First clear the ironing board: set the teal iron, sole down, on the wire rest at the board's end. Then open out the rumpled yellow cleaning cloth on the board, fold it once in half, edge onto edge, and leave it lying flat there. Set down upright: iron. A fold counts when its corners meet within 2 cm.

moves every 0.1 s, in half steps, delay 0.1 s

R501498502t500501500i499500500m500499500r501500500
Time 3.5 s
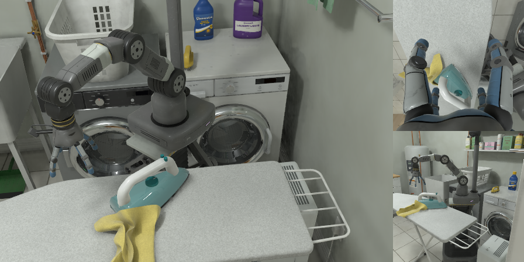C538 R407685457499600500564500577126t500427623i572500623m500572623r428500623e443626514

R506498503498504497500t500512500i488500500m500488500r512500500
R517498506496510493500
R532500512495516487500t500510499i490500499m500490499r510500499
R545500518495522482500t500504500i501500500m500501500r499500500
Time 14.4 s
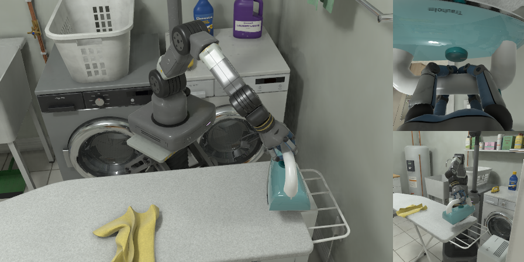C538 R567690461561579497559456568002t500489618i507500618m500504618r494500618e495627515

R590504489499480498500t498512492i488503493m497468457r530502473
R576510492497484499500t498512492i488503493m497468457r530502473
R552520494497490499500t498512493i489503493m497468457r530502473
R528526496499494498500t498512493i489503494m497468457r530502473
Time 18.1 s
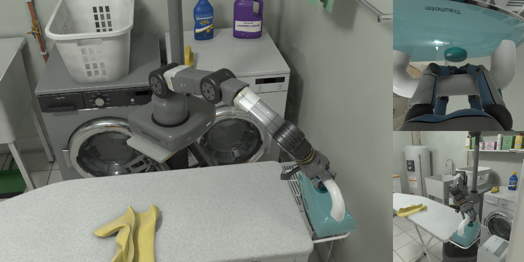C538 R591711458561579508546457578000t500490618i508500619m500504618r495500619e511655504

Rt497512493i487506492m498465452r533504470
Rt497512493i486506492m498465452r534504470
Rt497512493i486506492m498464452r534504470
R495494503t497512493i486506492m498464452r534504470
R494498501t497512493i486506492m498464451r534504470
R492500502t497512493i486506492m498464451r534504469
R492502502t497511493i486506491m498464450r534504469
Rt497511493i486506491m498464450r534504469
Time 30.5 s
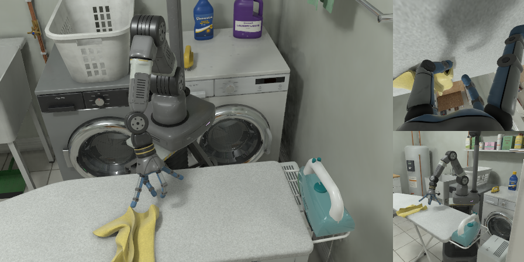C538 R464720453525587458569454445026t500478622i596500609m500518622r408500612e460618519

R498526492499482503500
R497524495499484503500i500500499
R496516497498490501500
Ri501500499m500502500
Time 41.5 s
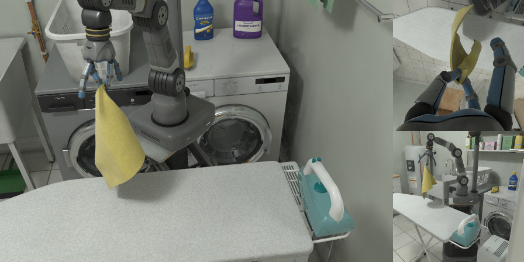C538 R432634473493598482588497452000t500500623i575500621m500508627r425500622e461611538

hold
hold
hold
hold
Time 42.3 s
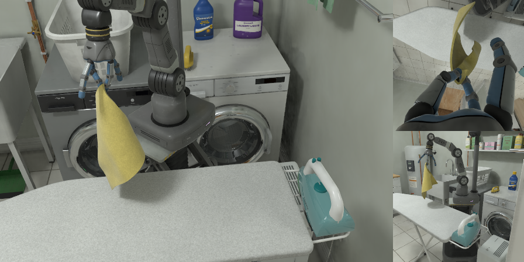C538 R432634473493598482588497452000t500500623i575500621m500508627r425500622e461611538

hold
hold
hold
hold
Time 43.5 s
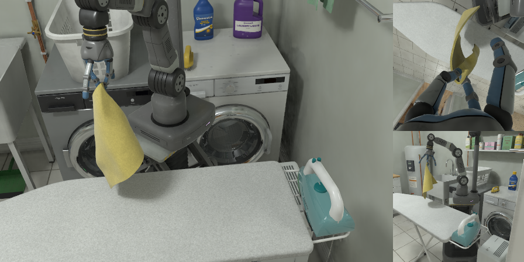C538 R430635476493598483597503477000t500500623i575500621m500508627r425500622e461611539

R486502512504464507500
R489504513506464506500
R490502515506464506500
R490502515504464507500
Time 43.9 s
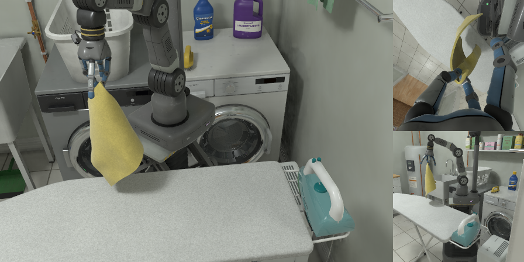C538 R427636480493599485599509508000t500500623i575500621m500508627r425500622e461610541

R490502515504464507500
R490502515504464507500
R489502513504462507500
R489502513504462507500
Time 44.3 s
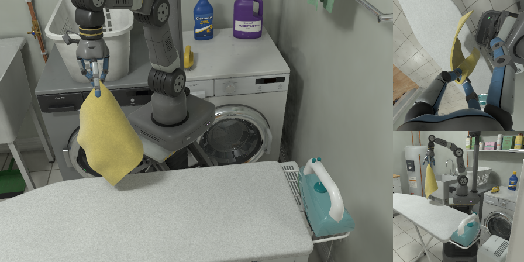C538 R425637483492599485593513535000t500500623i575500621m500508627r425500622e462610543

R489502513504464507500
R491502512506472506500
R493500508503480505500
R497498504501488502500
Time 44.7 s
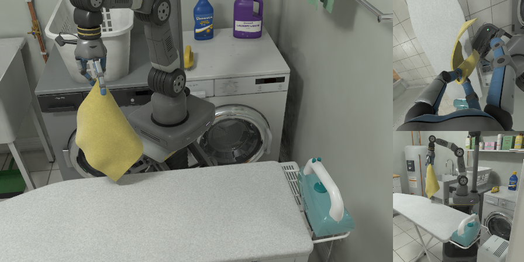C538 R423638485491599486582515555000t500500623i575500621m500508627r425500622e462610544

hold
hold
hold
hold
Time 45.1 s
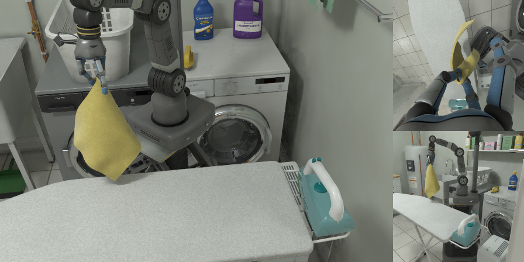C538 R423638486491599486579516559000t500500623i575500621m500508627r425500622e462610545

R500500500
hold
hold
hold
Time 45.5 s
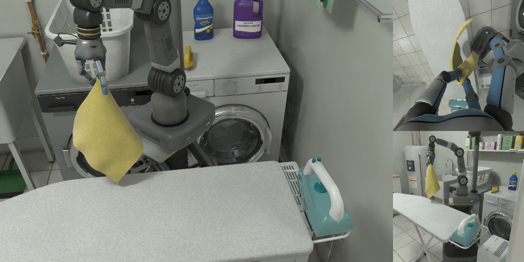C538 R423638486491599486579516559000t500500623i575500621m500508627r425500622e462610545

hold
hold
hold
hold
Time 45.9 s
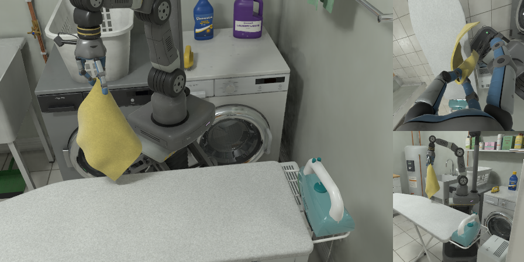C538 R423638486491599486579516559000t500500623i575500621m500508627r425500622e462610545

hold
hold
hold
hold
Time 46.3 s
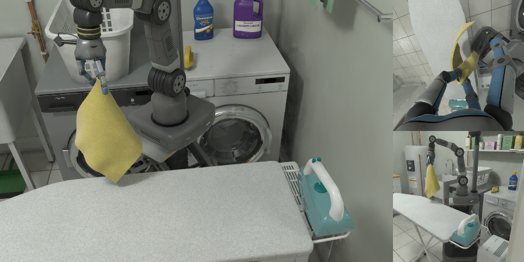C538 R423638486491599486579516559000t500500623i575500621m500508627r425500622e462610545

hold
hold
hold
hold
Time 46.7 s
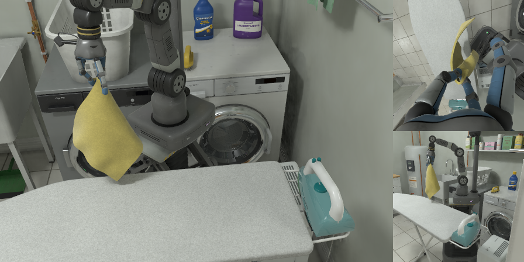C538 R423638486491599486579516559000t500500623i575500621m500508627r425500622e462610545

hold
hold
hold
hold
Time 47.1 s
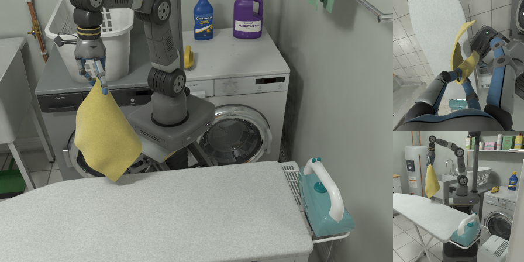C538 R423638486491599486579516559000t500500623i575500621m500508627r425500622e462610545

hold
hold
hold
hold
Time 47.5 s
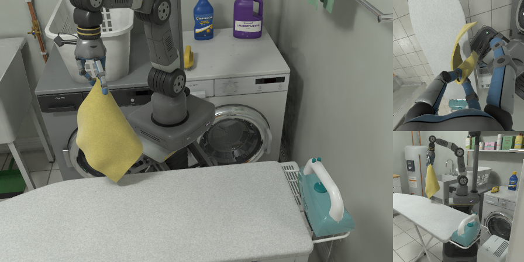C538 R423638486491599486579516559000t500500623i575500621m500508627r425500622e462610545

hold
hold
hold
hold
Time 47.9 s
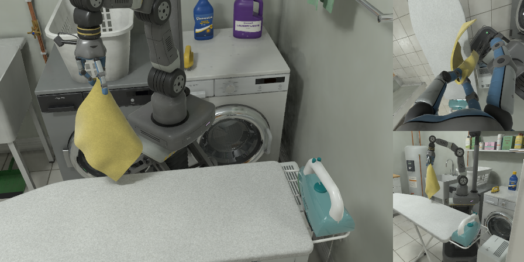C538 R423638486491599486579516559000t500500623i575500621m500508627r425500622e462610545

hold
hold
hold
hold
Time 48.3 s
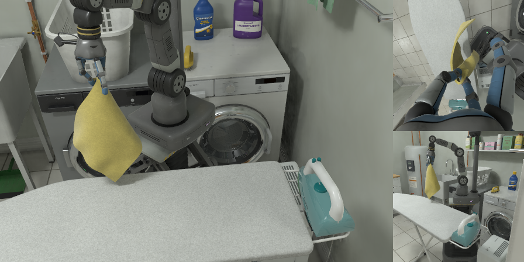C538 R423638486491599486579516559000t500500623i575500621m500508627r425500622e462610545

hold
hold
hold
hold
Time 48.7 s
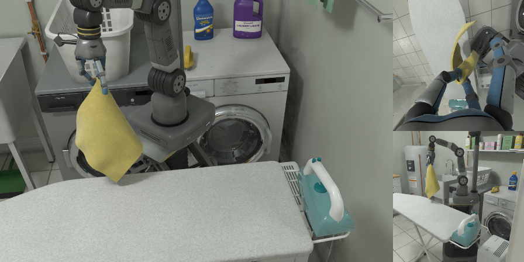C538 R423638486491599486579516559000t500500623i575500621m500508627r425500622e462610545

hold
hold
hold
hold
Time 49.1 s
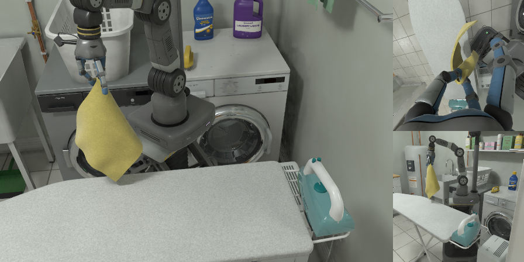C538 R423638486491599486579516559000t500500623i575500621m500508627r425500622e462610545

hold
hold
hold
hold
hold
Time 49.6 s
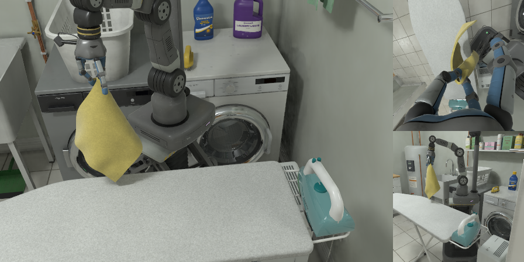C538 R423638486491599486579516559000t500500623i575500621m500508627r425500622e462610545

hold
hold
hold
hold
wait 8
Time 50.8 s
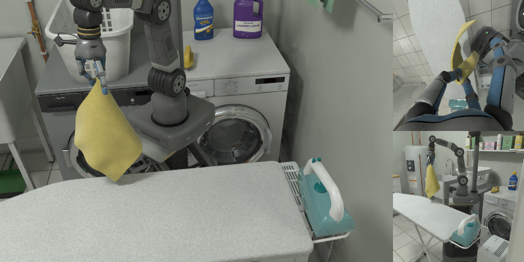C538 R423638486491599486579516559000t500500623i575500621m500508627r425500622e462610545

hold
hold
hold
R509516495
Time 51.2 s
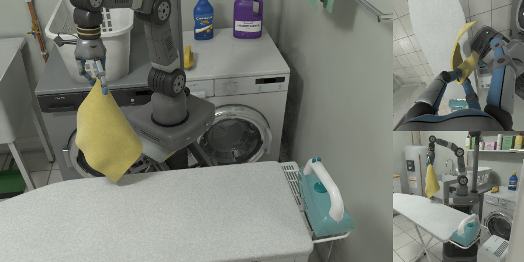C538 R423638486491599486579516559000t500500623i575500621m500508627r425500622e462610545

R520534491
R527544487
R533546481
R544542476502498499500
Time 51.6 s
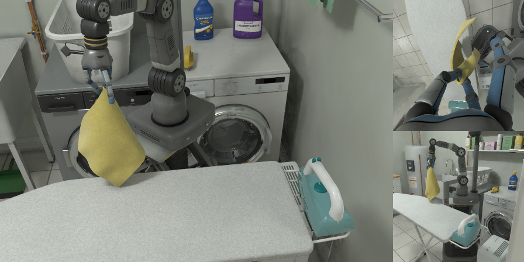C538 R428647483491599486579516559000t500500623i575500621m500508627r425500622e465609548

R554536470504496495500
R564532462504494495500
R567530460504494495500
R568530462506494494500
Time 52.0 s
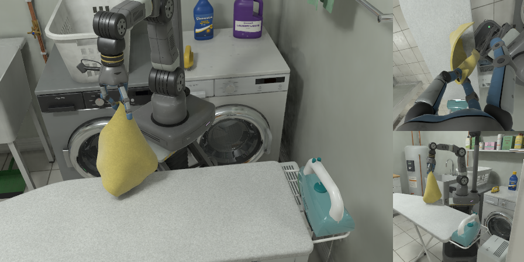C538 R440654476493599489577513562000t500500623i575500621m500508627r425500622e465609546

R568530462506494494500
R564534462504496495500
R557540466503496496500
R550548470
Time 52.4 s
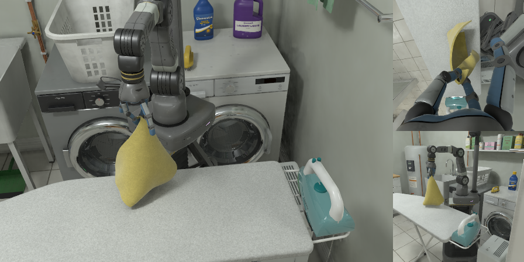C538 R454662468496600493576508565000t500500623i575500621m500508627r425500622e466610540

R546552472501498497500
R544554473
R546556472502498499500
R546556472502498499500
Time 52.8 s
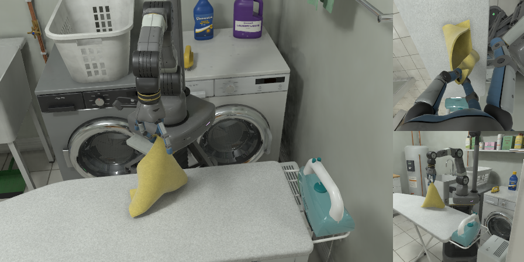C538 R464673462497600494575506566000t500500623i575500621m500508627r425500622e467612533

R547554474
R547554474501500497500
R547556474503498496500
R546556472
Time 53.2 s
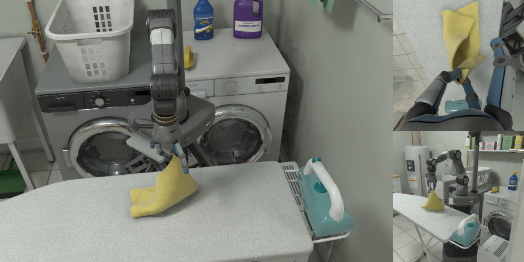C538 R476688455498600496574504567000t500500623i575500621m500508627r425500622e471616523

R548556471502498499500
R548554471
R547554474
R546554472502498499500
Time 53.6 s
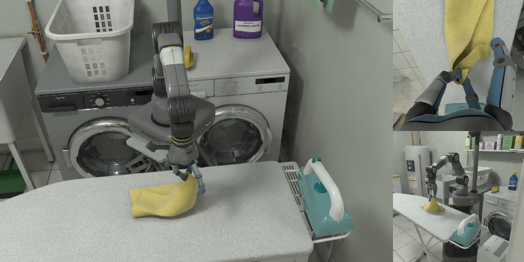C538 R486699449498600497574503568000t500500623i575500621m500508627r425500622e474620515

R544556473
R545556470
R545550470501500497500
R543540474
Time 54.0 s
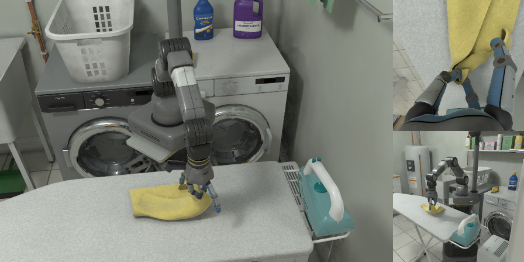C538 R497712442499600499573501568000t500500623i575500621m500508627r425500622e481632503

R540532478
R538526478
R539522480
R538520478
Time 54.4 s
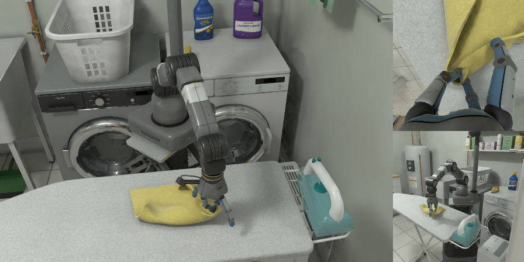C538 R506719436499600499573501568000t500500623i575500621m500508627r425500622e486640498

R538522478
R534520479
R528516484
R516508491
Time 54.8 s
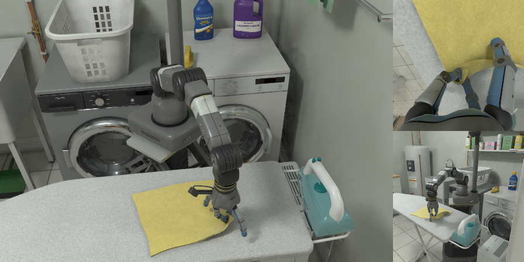C538 R514724432499600499573501568000t500500623i575500621m500508627r425500622e491650494

hold
hold
hold
hold
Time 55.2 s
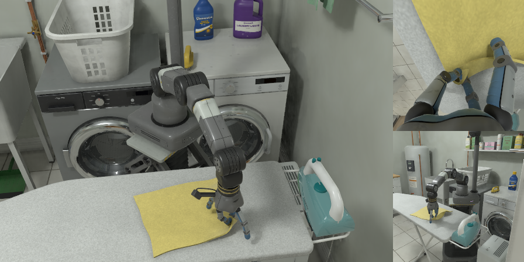C538 R515724431499600499573501568000t500500623i575500621m500508627r425500622e491651494

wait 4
Rt500511492i502500500m500476484r498500499
Rt500497498i510500495m500491492r490500495
Rt500482500i516500491m500509496r487500493
Rt500480501i515500491m500515497r484500490
Rt500478500i511500492m500516497r487500491
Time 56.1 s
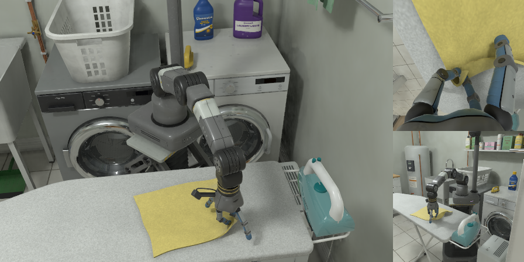C538 R515724431500600499573501568003t500495622i583500618m500511625r417500618e491651494

Rt500489500i507500494m500511500
Rt500496500
Ri502500498
hold
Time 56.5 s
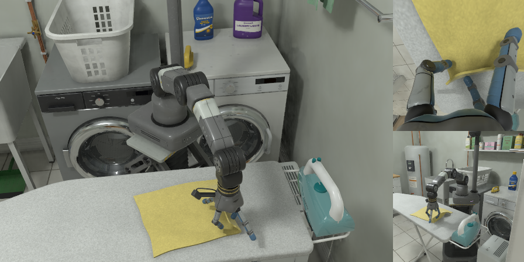C538 R515724431500600499573501568036t500475623i593500612m500524623r404500609e491651494

hold
Ri504500496
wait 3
R514494504496502497500
R529490507494502497500
